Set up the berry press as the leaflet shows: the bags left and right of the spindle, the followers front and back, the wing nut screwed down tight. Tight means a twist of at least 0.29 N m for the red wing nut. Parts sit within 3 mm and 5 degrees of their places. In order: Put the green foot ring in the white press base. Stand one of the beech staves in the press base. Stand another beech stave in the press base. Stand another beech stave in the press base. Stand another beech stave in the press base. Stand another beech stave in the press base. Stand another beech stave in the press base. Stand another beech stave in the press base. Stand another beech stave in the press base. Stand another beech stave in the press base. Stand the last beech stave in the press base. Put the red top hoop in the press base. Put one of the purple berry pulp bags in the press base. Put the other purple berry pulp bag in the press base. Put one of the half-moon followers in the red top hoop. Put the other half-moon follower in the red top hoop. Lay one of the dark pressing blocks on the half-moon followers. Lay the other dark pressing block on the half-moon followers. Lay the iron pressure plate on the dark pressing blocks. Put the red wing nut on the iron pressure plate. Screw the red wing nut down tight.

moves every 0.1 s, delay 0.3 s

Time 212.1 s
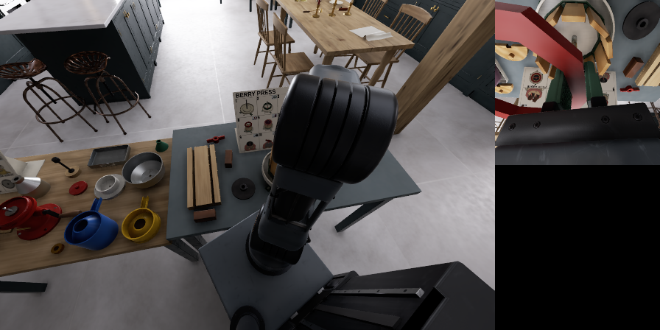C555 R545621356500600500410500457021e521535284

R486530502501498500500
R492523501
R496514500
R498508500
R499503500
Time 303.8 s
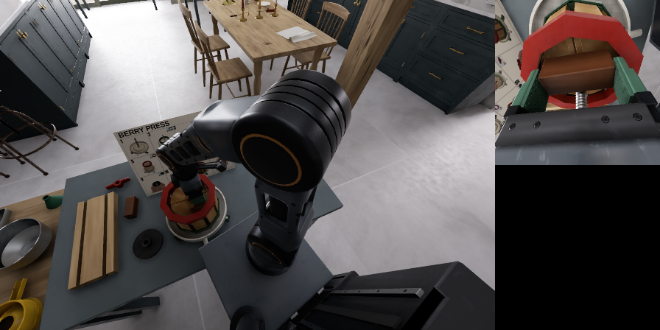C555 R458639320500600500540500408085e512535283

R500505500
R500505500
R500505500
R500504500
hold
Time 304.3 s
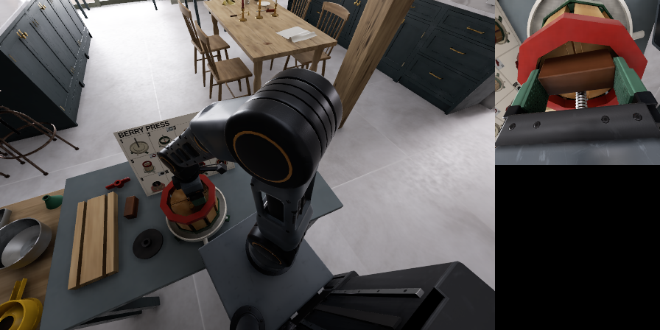C555 R458642320500600500540500408085e510536284

hold
R500500500500500500514
R500500500500500500507
hold
hold
hold
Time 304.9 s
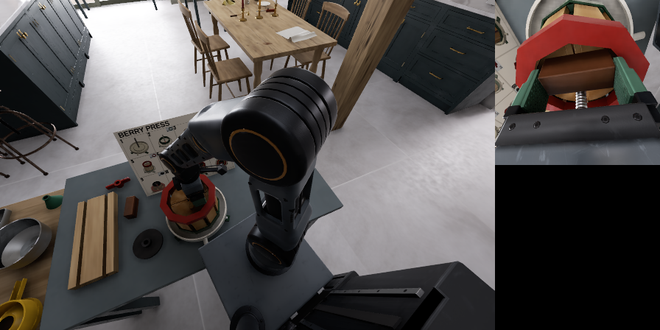C555 R458643320500600500540499408086e509536285

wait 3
R500491500
R499480500
R496470500
R490467500500501500500
R473479501500502500500
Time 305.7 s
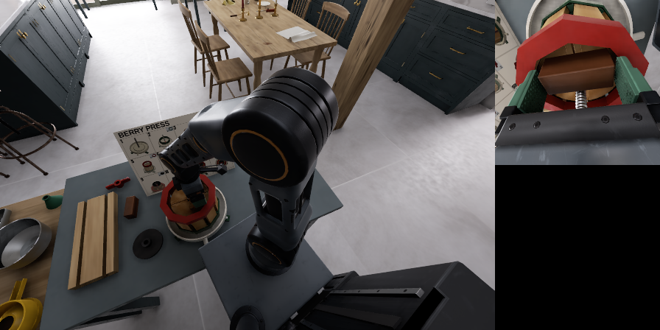C555 R458642320500600500540500408092e510536284

R457496502500503500500
R449509503500504500500
R450513502500504500500
R451515501500503501500
R451518501500503501500
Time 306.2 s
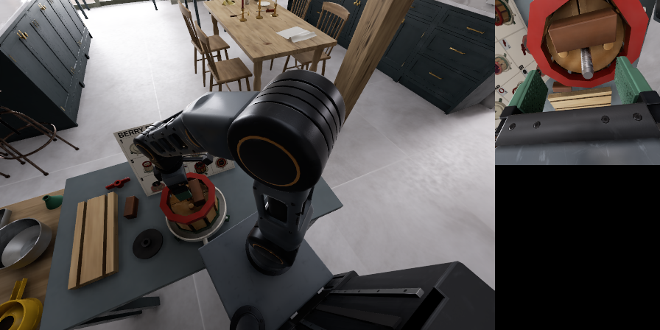C555 R446630321500600500537500407092e509536284

R452521502500503501500
R454525502500503501500
R457530502500503501500
R460535501500503501500
R462537502500503500500
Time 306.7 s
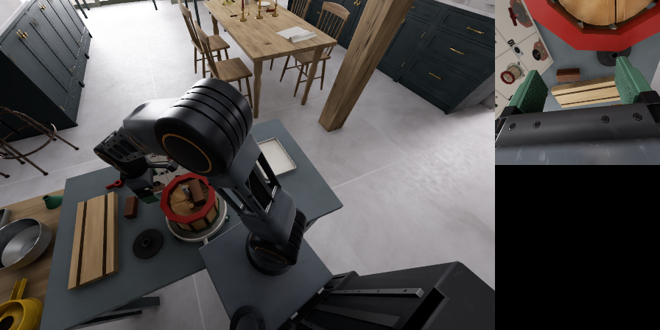C555 R419638322500600500531500405092e485544293

R463537502500502500500
R464538502500502501500
R465538501500503501500
R467536501500503501500
R470533501
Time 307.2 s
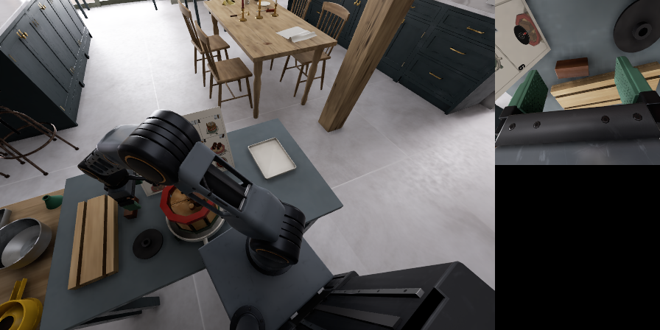C555 R397656323501600500526500404092e464561298

R477526502500501501500
R483519501
R489512501501501501500
R494507501
R498503500
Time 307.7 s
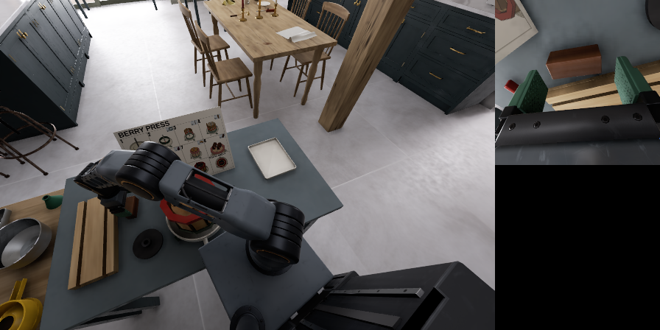C555 R381674323501600500523499403092e451582301

hold
R500500500
hold
R500501501
R500502501
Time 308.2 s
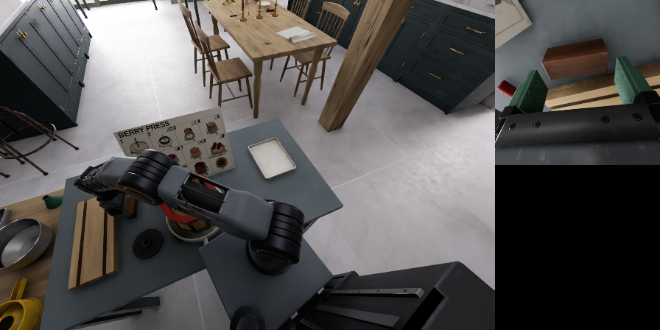C555 R378678323500600500522501402092e449587301

R501504501
R501505501
R501505502
R500504502
R500504501
R500505500
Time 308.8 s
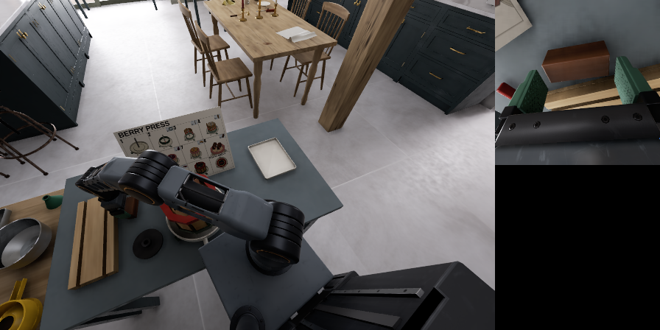C555 R378679324500600500522500402092e448588301

R500505500
R500505500
R501505500
R501506500
R500505500
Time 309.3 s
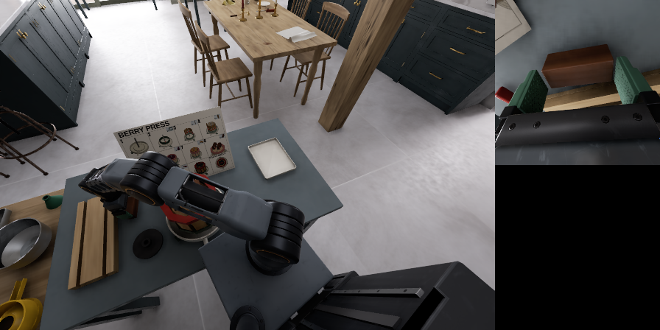C555 R378682324500600500522501402092e448590301

R500503500
R500501500
hold
R500500500499500500460
R500500500499500500460
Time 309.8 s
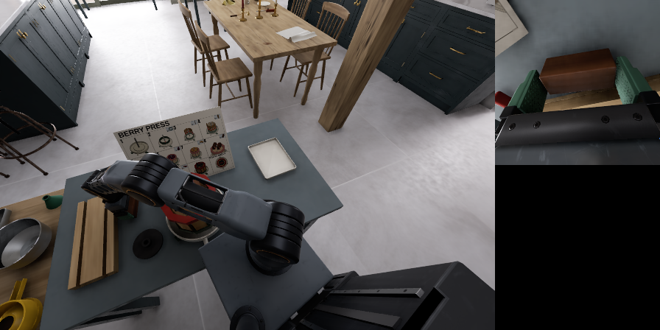C555 R378685324500600500522501402092e447591302

R500500500500500500460
hold
hold
R500500500500500500460
R500500500500500500490
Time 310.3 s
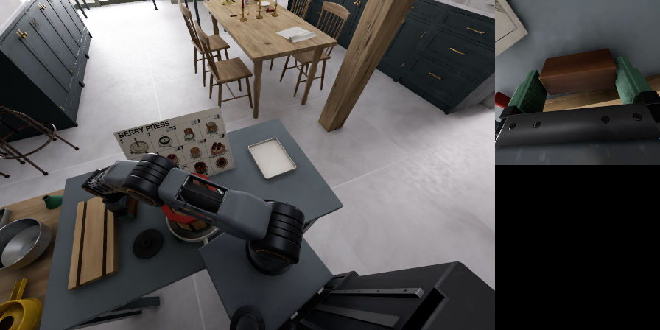C555 R378685324500600500522500402092e447592302

R500500500500500500490
R500500500500500500490
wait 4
R501489500
R504478500
R510467499
R517462498500499499500
R526459496500498499500
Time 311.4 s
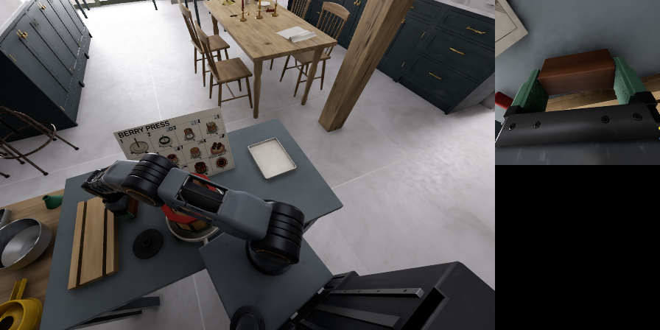C555 R378683324500600500522500402085e448590302

R534459495500497500500
R539459495500497500500
R539460495500497499500
R538460495500496499500
R538460495500497499500
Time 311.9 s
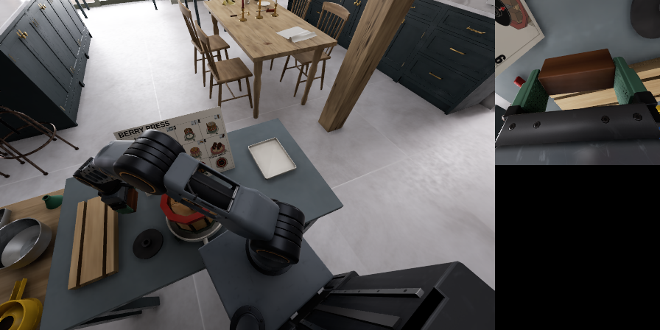C555 R389663322499600500525501403085e458569299

R539459495499497499500
R540460494499497499500
R540461494500497499500
R540463494500496499500
R540463493500496500500
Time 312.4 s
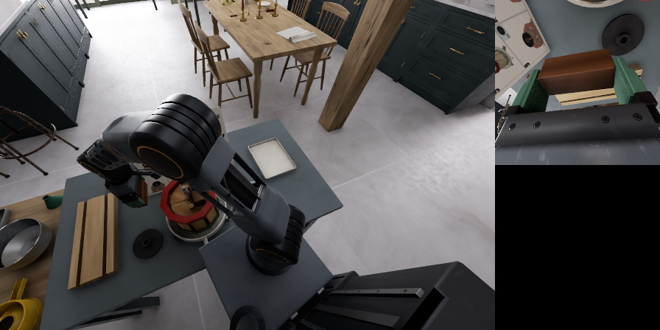C555 R410641319500600500531500405085e479548294

R541465492500497500500
R541476493500497499500
R539490494500496499500
R524515496
R509536498
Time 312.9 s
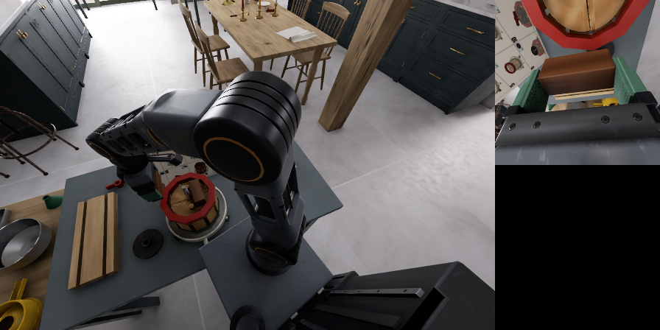C555 R432621315499600500537501407085e504537285

R501538500
R500528501
R501517501
R500510500
hold
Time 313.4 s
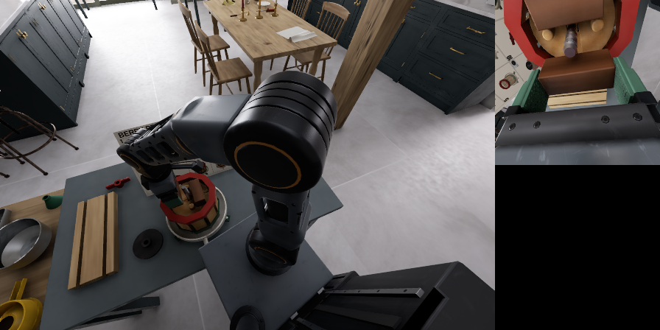C555 R444630313500600500540500408085e509536283

R500500500
hold
hold
hold
R501502500
R501504501
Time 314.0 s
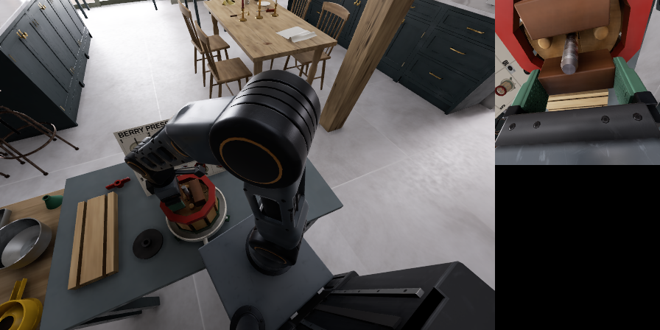C555 R443635314500600500540500408085e506536285

R500504501
R500504500
R500505500
R500505500
R500505501
R500505500
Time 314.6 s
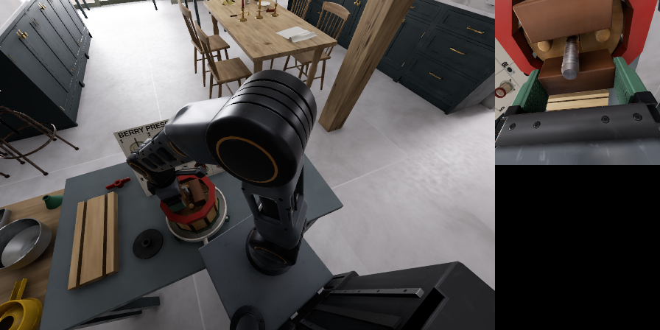C555 R443637314500600500540500408085e505536285

R500505500
R500505500
R501505500
R500505500
R500505500
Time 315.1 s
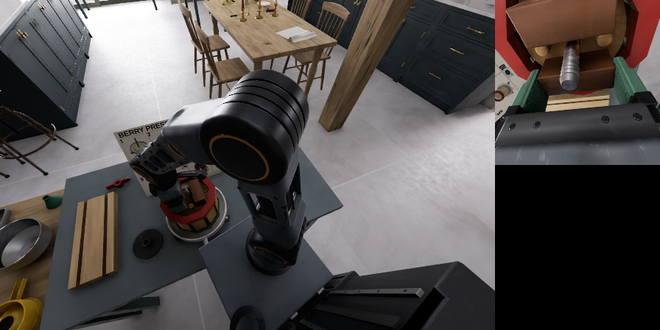C555 R443640314500600500540500408085e503537286

R500504500
hold
R500501500
hold
hold
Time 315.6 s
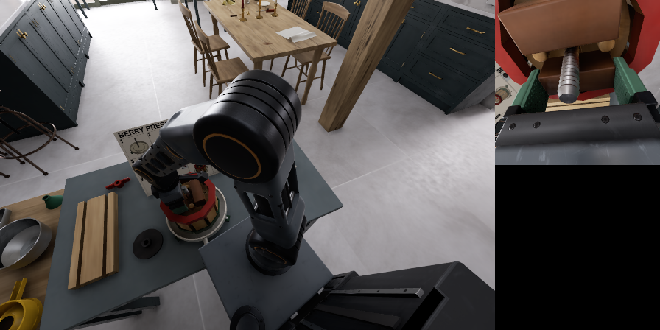C555 R444643314500600500540500408085e501537287

R500500500
hold
hold
hold
R500500500500500500514
R500500500500500500507
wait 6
